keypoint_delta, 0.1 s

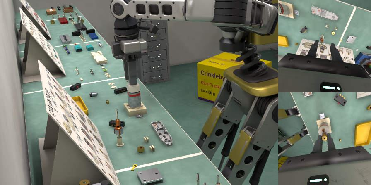R -63 507 1435, 0 100 0, -96 0 -27, 16. L -58 430 1196, 0 100 0, 27 0 -96, 40. Base. Camera 642, -3 37 93, 100 8 0

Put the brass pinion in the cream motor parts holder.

R500495500484500496515500505 L500500500
